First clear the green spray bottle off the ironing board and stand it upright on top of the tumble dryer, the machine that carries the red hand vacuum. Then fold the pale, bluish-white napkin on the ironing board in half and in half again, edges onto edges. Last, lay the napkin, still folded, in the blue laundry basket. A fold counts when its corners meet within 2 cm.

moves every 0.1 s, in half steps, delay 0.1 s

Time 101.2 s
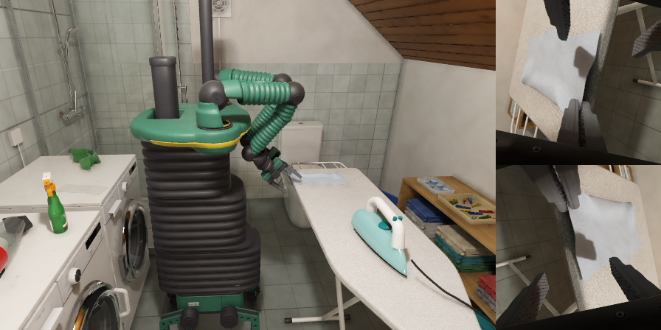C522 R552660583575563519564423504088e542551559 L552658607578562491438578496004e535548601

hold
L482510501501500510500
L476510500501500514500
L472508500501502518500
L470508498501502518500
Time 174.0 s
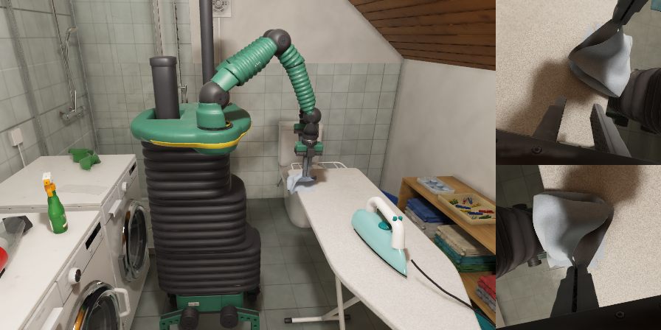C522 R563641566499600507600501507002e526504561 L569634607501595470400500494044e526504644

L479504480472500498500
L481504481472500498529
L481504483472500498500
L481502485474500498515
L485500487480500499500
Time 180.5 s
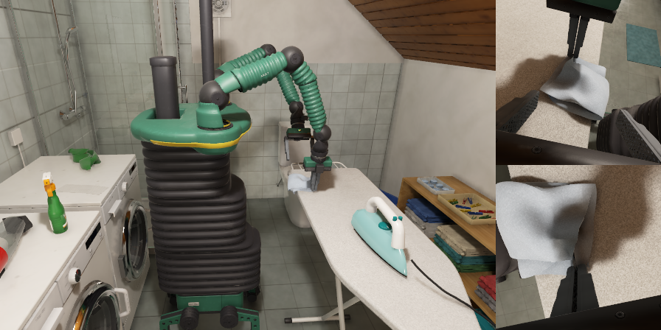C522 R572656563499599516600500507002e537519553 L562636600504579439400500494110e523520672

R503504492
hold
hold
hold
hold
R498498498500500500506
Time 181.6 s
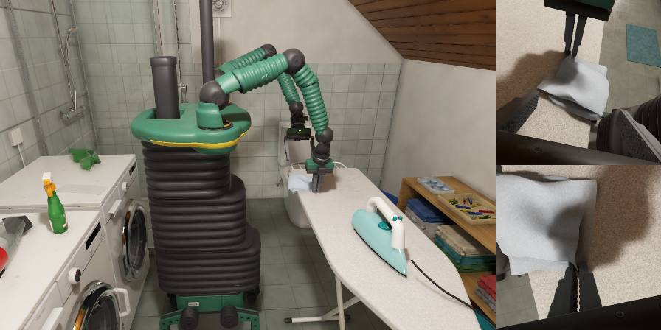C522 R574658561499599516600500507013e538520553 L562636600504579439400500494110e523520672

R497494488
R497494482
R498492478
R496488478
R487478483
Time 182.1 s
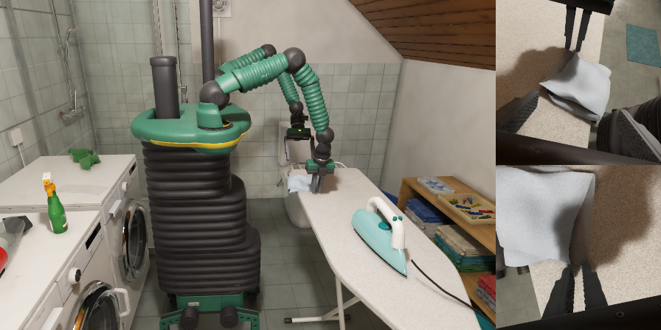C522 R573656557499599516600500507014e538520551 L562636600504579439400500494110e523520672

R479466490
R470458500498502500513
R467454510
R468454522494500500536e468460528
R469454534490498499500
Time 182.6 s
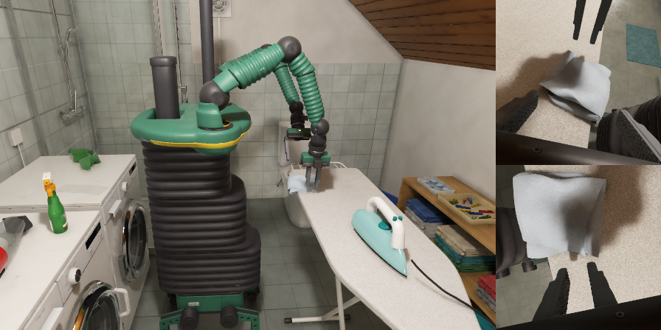C522 R567647557500599514600500506034e534510550 L562636600504579439400500494110e523520672

R473458538490498501529
R480466533492500501500
R487476519494500500500
R494488506
R496496500
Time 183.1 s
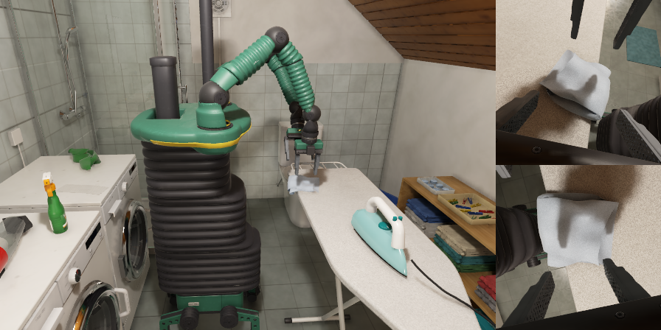C522 R562638565500600507600500506071e523502562 L562636600504579439400500494110e523520672

hold
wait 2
R498498498
R498498496
hold
hold
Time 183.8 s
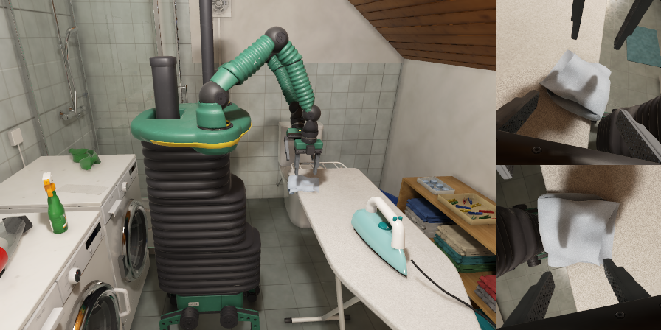C522 R562639565500600507600500506071e523502562 L562636600504579439400500494110e523520672

hold
R514510501498500500479
R532526504496500500460
R552540508492500499460
R560548508492500499460e532570526
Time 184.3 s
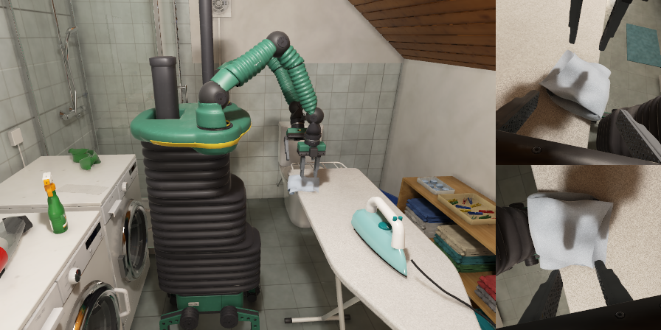C522 R567643566499600505600500506040e525506564 L562636600504579439400500494110e523520672

R548548506494500498467e531562508
R530544502496500498500e526550498
R512538501e520540498
R502530498e512530503
R498518498e506518502
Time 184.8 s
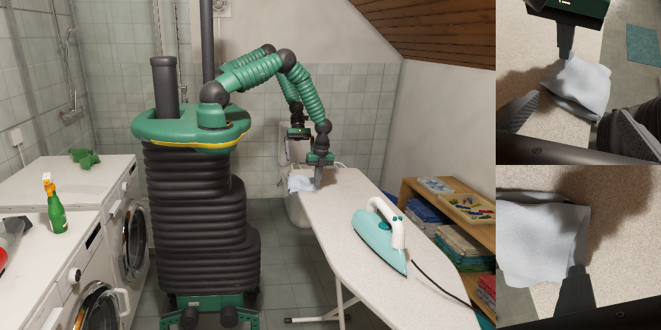C522 R576655567499600500600501507000e532521568 L562636600504579439400500494110e523520672

hold
hold
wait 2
R498498498
R498500498
hold
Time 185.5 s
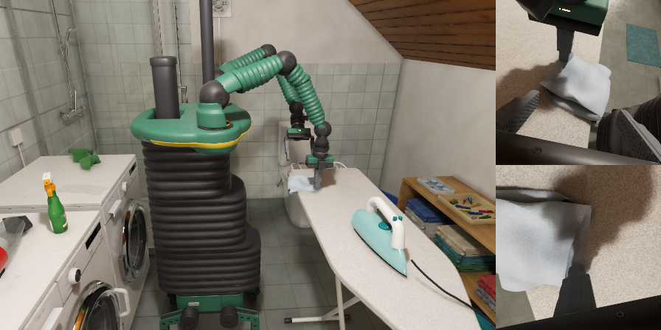C522 R576657567500600500600500507000e533523568 L562636600504579439400500494110e523520672

R498500498
R498500498
R498500498
R498500498
R498500502
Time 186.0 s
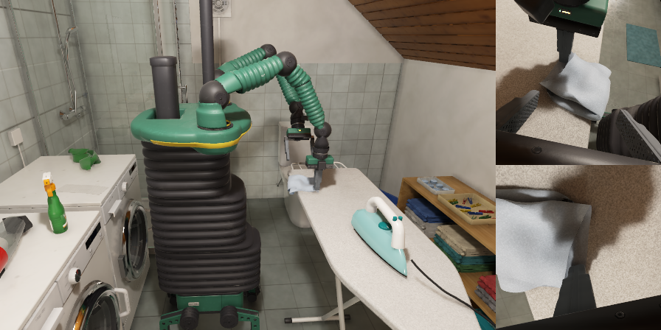C522 R576658567500600500600500507000e533524568 L562636600504579439400500494110e523520672

R495500508e500504502
R495500512
R495500512e502506502
R495500512e502504500
R495500512e502504498
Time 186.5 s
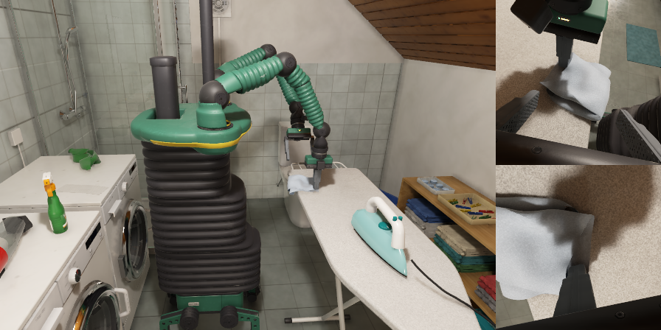C522 R576659570500600500600500507000e533524569 L562636600504579439400500494110e523520672

R495500510
hold
hold
hold
R496478498
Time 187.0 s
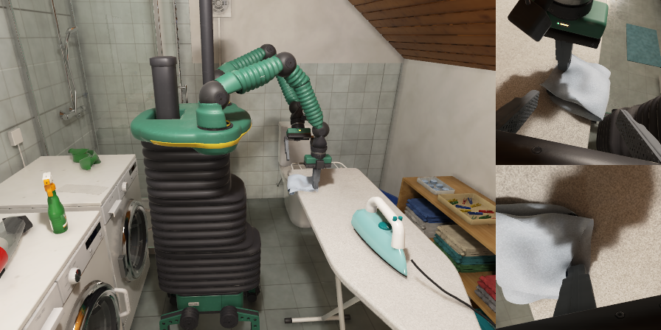C522 R576659572500600500600500507000e533524569 L562636600504579439400500494110e523520672

R494458498
R485446491
R471444484502500500500
R463444479504500500500e477446488
R462448477506500500500e475450488
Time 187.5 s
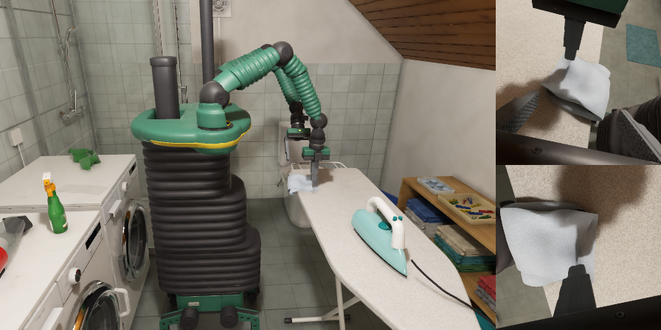C522 R572647570500600502600500506000e529515568 L562636600504579439400500494110e523520672

R467458480506500502500e479462490
R475470484e487474489
R485484491e494486494
Re500498500
hold
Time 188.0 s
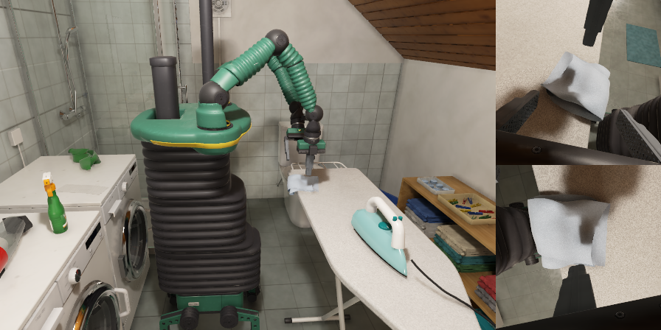C522 R565640566500600505600500506000e524505564 L562636600504579439400500494110e523520672

R498498500
R498498498502500500511
R500502494508500501500
R505508490514500501526
R509514487522500502500
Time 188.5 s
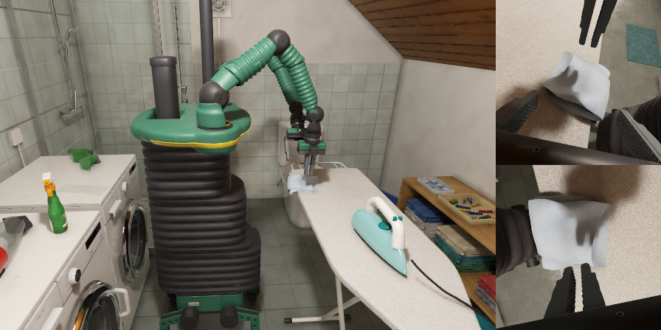C522 R566641566499600510600501507025e527505560 L562636600504579439400500494110e523520672

R513518485528502502522
R515518483530502500500
R513518483530500500523
R513516485532500500500
R513516485532500500523
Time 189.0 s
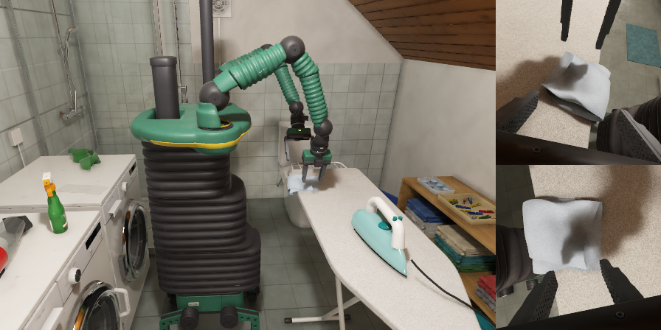C522 R569646562497595532600501506067e535510541 L562636600504579439400500494110e523520672

R513516485530500500500
R513516485530500502521
R513516483530500502500
R511514485528500500511
R507510488522502500500
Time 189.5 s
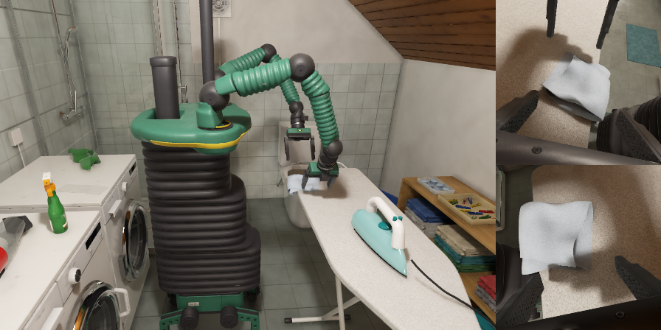C522 R573651558496583556600500507109e541523521 L562636600504579439400500494110e523520672

R505506492516502499500
R502502496508500501500
hold
hold
hold
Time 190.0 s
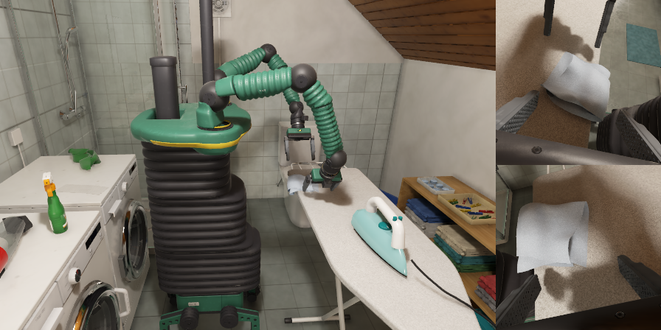C522 R575653557496577564600500506110e541530514 L562636600504579439400500494110e523520672

hold
hold
R498496502
hold
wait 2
R494494504494500500490
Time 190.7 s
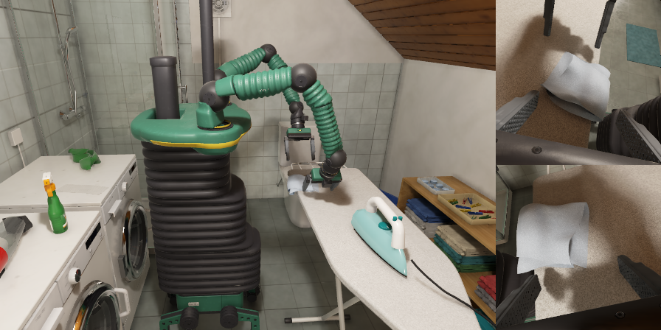C522 R575653557496577564600500506110e541530514 L562636600504579439400500494110e523520672

R489490507486500499470
R487484511478500498500e493456536
R485480513472500498470
R481478515468500498500
R481478517466500497469
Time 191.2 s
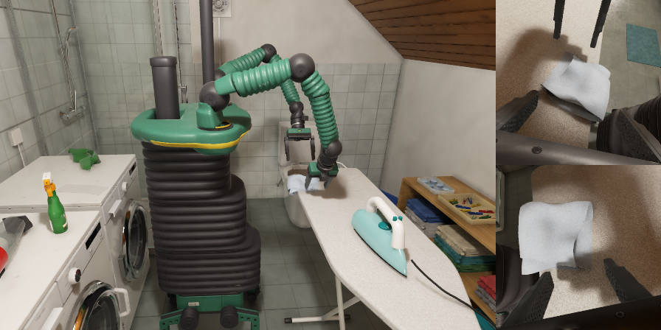C522 R572650559497587549600500506059e539518525 L562636600504579439400500494110e523520672

R481478517464500497500
R479480518464500497474
R474494524464500499500
R472508530466498499487
R472518532468498498500
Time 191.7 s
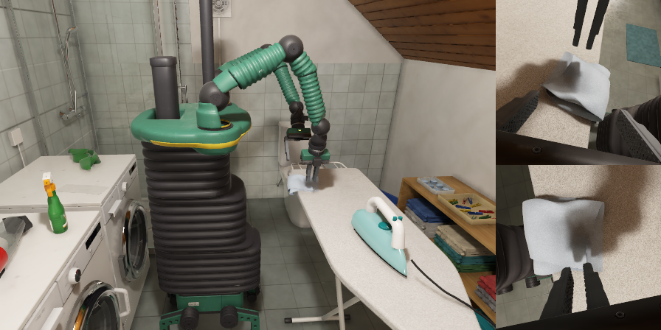C522 R567646564499597523600500506017e534509547 L562636600504579439400500494110e523520672

R476520528472500498500e469520598
R485512515484500499500e484514551
R494502504494500500500e499504508
R496502498498500500495e507504492 L498496496500500500500
R496514500496500500500
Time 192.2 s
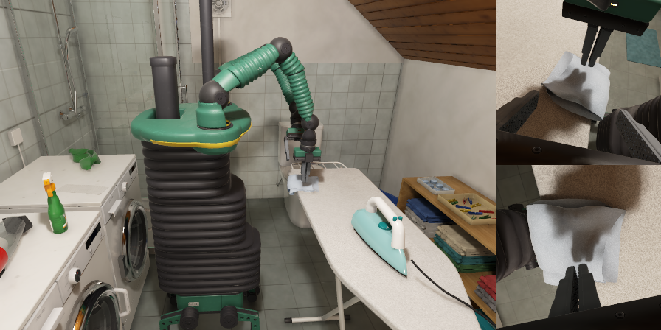C522 R563650571500600504600500506005e528511565 L562636600504579439400500494110e523520672

R494526504494500500500
R494528504
R496524502 L498498500
R498514500
hold
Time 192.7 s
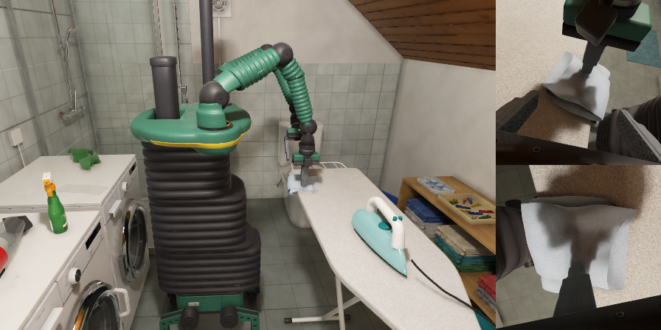C522 R562656571499600501600500506000e530516568 L562636600504579438400500494110e523520672

hold
hold
R498496498
hold
R498496496
hold
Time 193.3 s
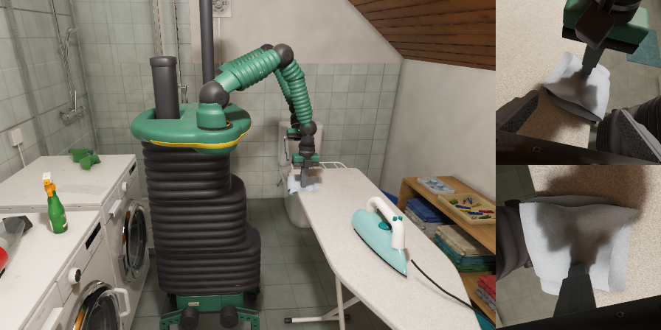C522 R562657571500600501600500506000e530517568 L562636600503579439400500494110e523520672

hold
hold
R498498498
R498500498
hold
R498500498
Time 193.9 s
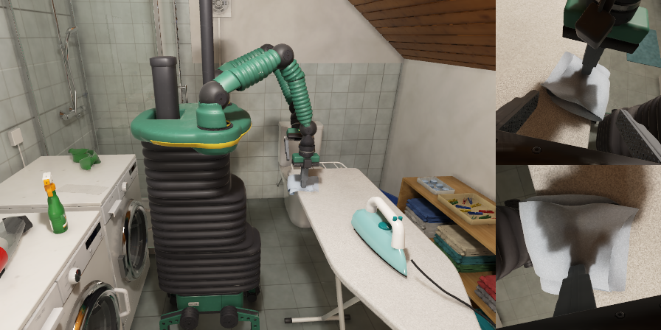C522 R562657571500600501600500506000e530517568 L562636600503579439400500494110e523520672

R498500498
R498500498
R498500498
R498500498
R502500500
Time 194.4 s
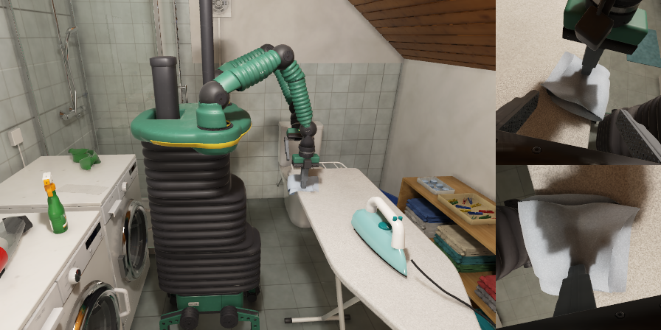C522 R562658571500600501600500506000e530518568 L562636600503579439400500494110e523520672

R508500503
R512500505
R514500507
R513500509
R512500507
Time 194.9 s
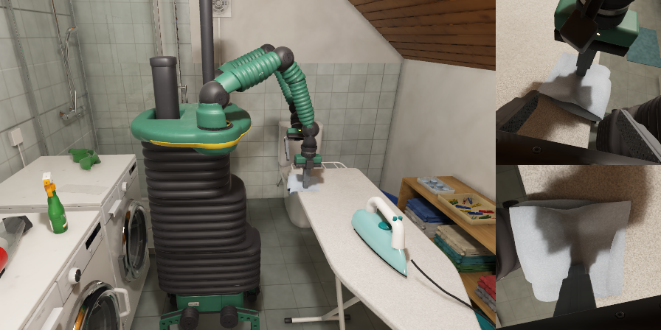C522 R565658572499600501600500506000e530519569 L562636600504579439400500494110e523520672

R512500507e506510496
R514500507
R512500505
hold
hold
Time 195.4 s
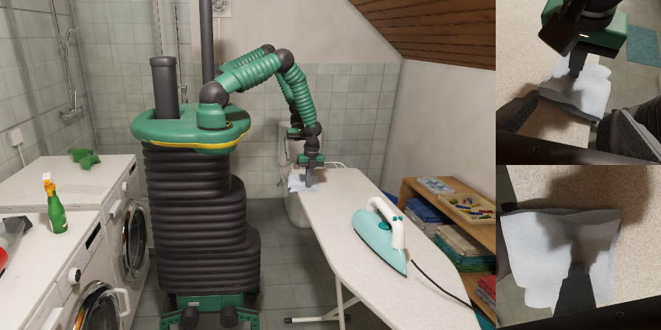C522 R568658574499600501600500506000e531521570 L562636600504579439400500494110e523520672

hold
hold
R498482498
R498464496502500498500
R497452490504498498500e484462493
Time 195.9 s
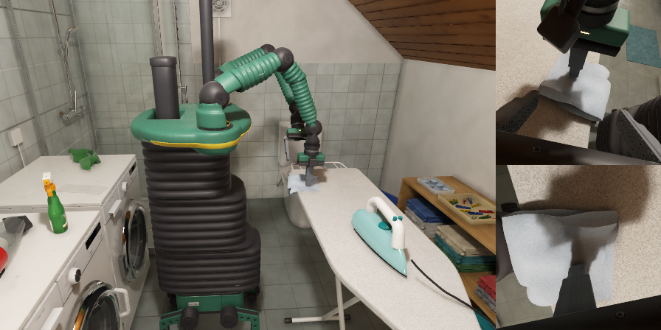C522 R568656575500600501600500506000e530520570 L562636600503579438400500494110e523520672

R493446481
R490444475504500500500e483458489
R490448469e485460483
R490460473504500502500e489470481
R492470479e493480483
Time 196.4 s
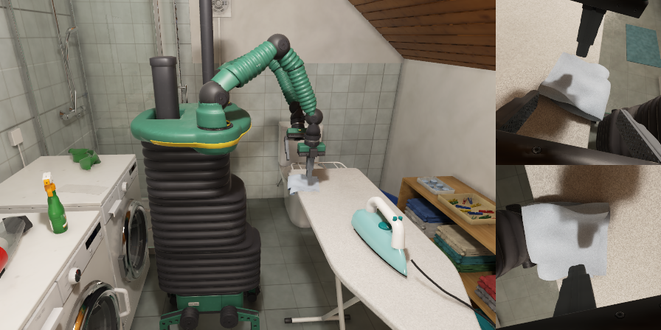C522 R567643569501600505600499507000e526508566 L562636600503579438400500494110e523520672

Re497490492
R498492496500500500500
R498498498
hold
hold
hold
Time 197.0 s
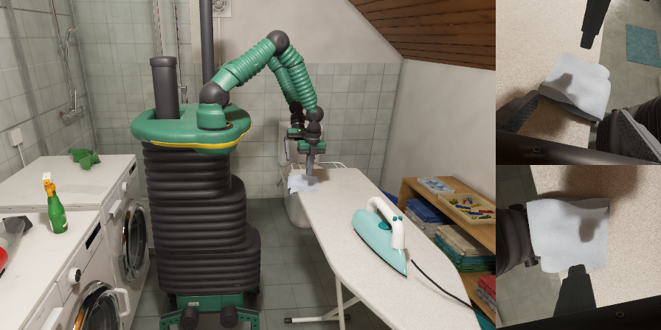C522 R566640567500600506600500507000e525505564 L562636600504579438400500494110e523520672

R515510491496500500500
R531524484490500499500
R546538479486500499500e527554518
R552544478486500497500e531562510
R540544481490500497500e528556504 L498498498
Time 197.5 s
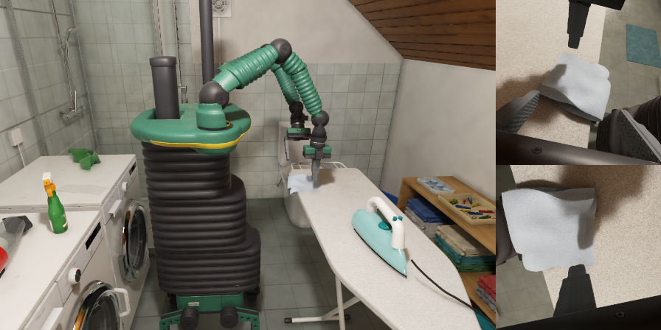C522 R574647564500600498600500507000e528512567 L562636600504579439400500494110e523520672

R523540488494500498500e520546503
R508536495e516538503
R500530496498500498500e512530501
R498516498e506516500
hold
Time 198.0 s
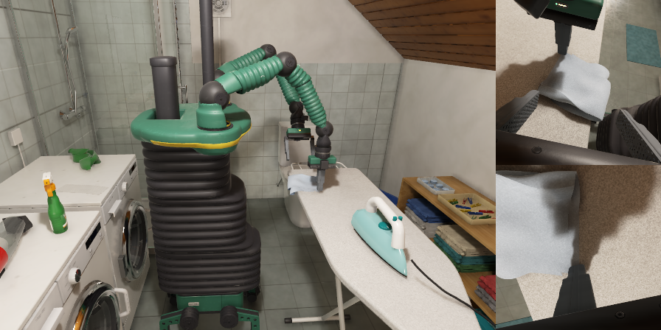C522 R578657562501600493600500507000e533524568 L562636600504579439400500494110e523520672

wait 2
R498498498
hold
R498500498
hold
R498500498
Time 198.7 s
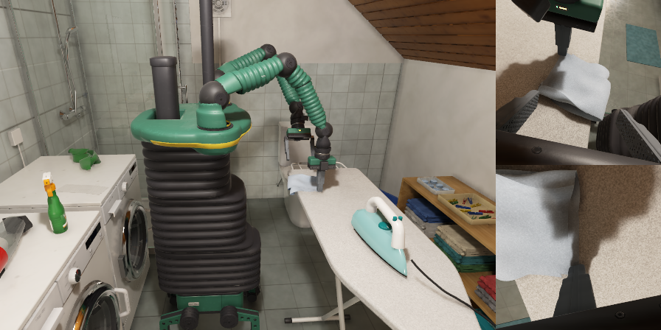C522 R579658562501600493600500507000e533525568 L562636600503579439400500494110e523520672

R498500498
R498500498
R498500498
R494500498
R488500499
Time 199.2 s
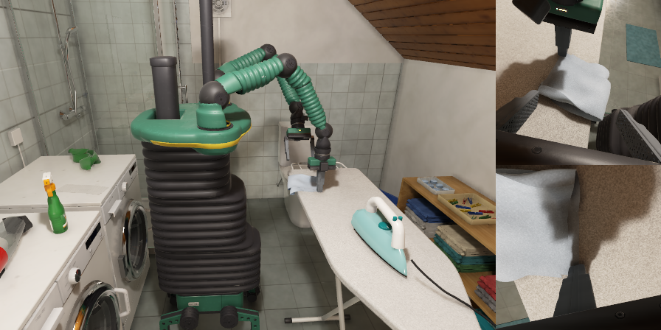C522 R579659562501600493600499507000e534525568 L562636600503579439400500494110e523520672

R484500501
R482502501
R486502501
hold
hold
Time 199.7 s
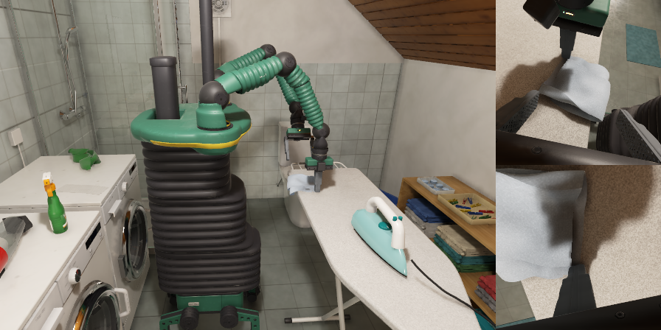C522 R576659563501600493600499507000e533524569 L562636600504579439400500494110e523520672

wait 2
R496480498
R492462499500500502500
R486450503504502502500
R475446508508502503500e481454493
R467444512512500501500e477448490
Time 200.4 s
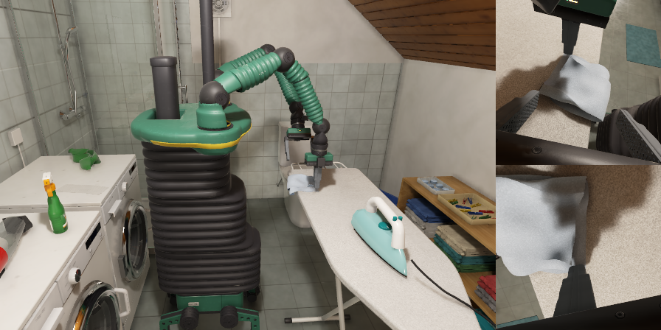C522 R574652563500600494600500506000e531519568 L562636600503579438400500494110e523520672

R463448513514500501500e477450488
R469458512512500503500
R477470508508500503500
R488484503
R496494500502500500500
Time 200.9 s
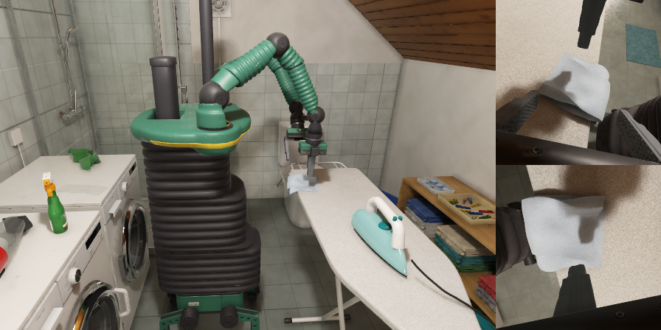C522 R567641567499600504600500506000e525506565 L562636600503579438400500494110e523520672

hold
hold
hold
R496498498e507500486
Re512498475
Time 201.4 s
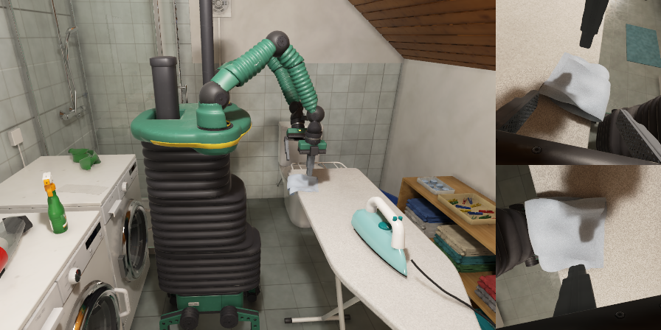C522 R566640567499600505600500506000e525506564 L562636600504579438400500494110e523520672

Re512496469
R498502496
R492516493494500500500
R487532491490500499500
R485542489488500499500
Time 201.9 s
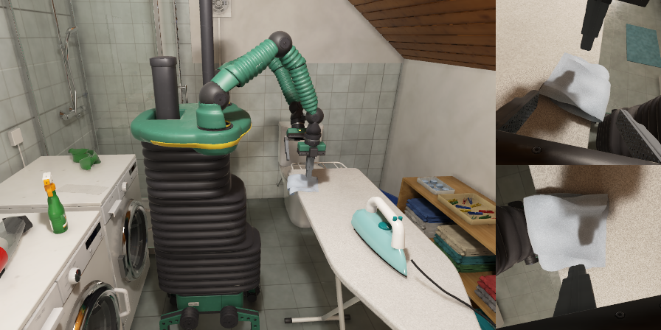C522 R565643566499600502600501506000e527506561 L562636600504579439400500494110e523520672

R487546489488500499500
R491544491492500499500
R496536496496500498500
R496530498
R498522498
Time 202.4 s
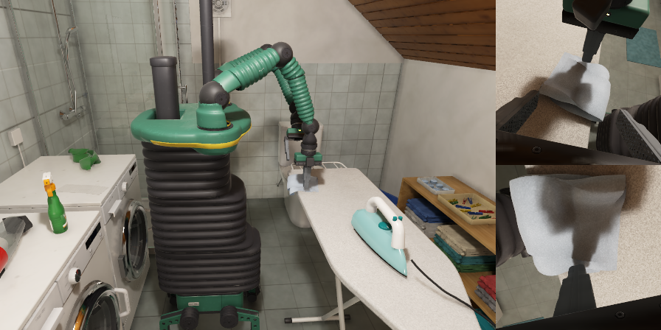C522 R563655565500600495600501506000e529515568 L562636600504579439400500494110e523520672

R498510498500500500500
R498500498
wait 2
R498498498
R498500498
hold
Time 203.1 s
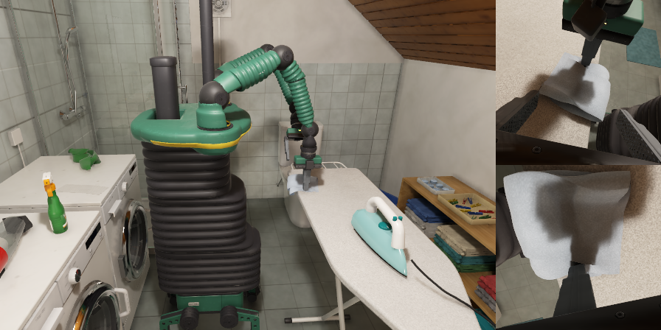C522 R563657565500600495600501506000e530518569 L562636600504579439400500494110e523520672

R498500498
hold
R498500498
R498500498
R498500498
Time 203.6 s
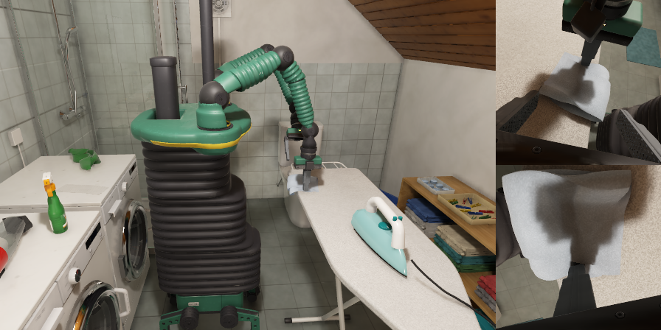C522 R563658565500600495600501506000e530519569 L562636600503579439400500494110e523520672

R496500498
R492500499
R488500499
R486500499
R486500499
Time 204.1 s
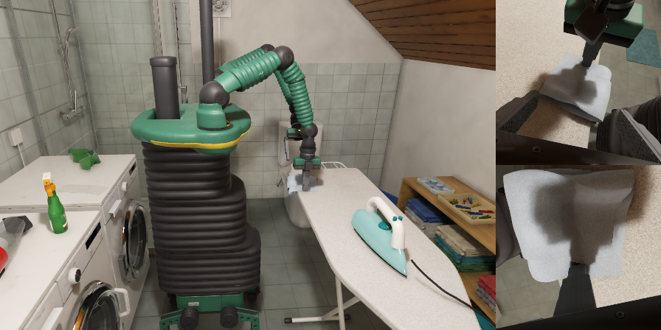C522 R562659565500600495600500506000e530519569 L562636600503579439400500494110e523520672

R486500499
R486500499
hold
hold
hold
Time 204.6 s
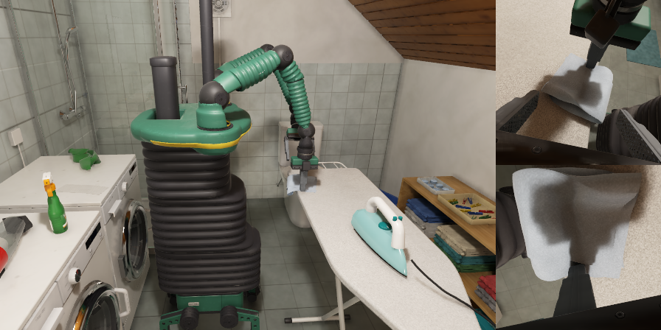C522 R560659565500600495600500506000e530518569 L562636600503579438400500494110e523520672

R498476498
R498454500502498500500
R508438507508498501500
R515434515512500501500
R515442515512500501500e485466487
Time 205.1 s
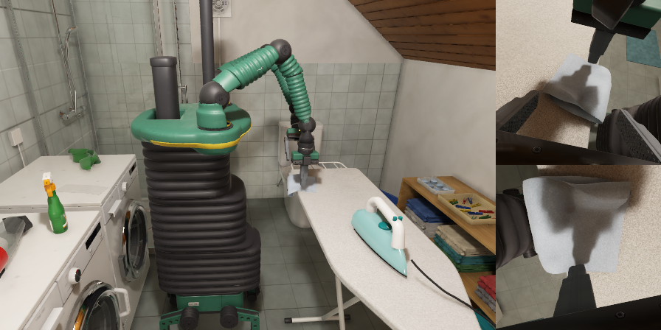C522 R561649566500600499600500507000e526509566 L562636600503579438400500494110e523520672

R513458513512500501500e488480495
R507476509
hold
hold
hold
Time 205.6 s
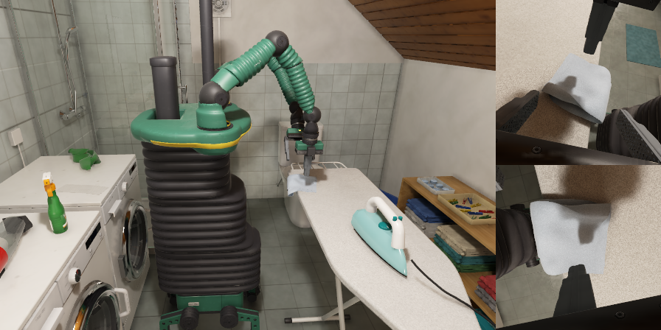C522 R564642569500600505600500507000e524506565 L562636600503579438400500494110e523520672

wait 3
R496500498
hold
R498498498
hold
R500498498
R513506493
R529514486498500500500
